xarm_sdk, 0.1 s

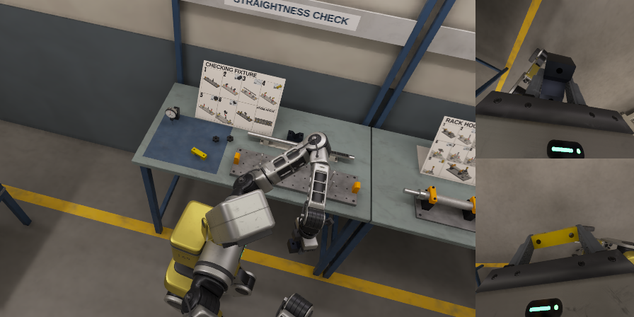R 326 -241 214, 9 -32 -94, -96 -27 0, 80. L 295 125 164, 0 0 -100, 48 -88 0, 40. Base. Camera 169 -481 1348, -15 60 -79, 94 34 8
right.set_servo_cartesian([326.2, -241.2, 214.0, 180.0, -19.7, -74.3])
right.set_gripper_position(616)
left.set_servo_cartesian([295.5, 125.0, 164.3, 179.9, 0.0, 28.4])
left.set_gripper_position(309)
base.move(0.0, 0.0, 0.0)

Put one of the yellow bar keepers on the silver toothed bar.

right.set_servo_cartesian([325.0, -241.5, 214.8, 180.1, -19.7, -74.3])
right.set_gripper_position(537)
left.set_servo_cartesian([294.5, 124.8, 167.2, 179.8, 0.0, 28.4])
left.set_gripper_position(230)
base.move(32.9, 0.0, 0.0)
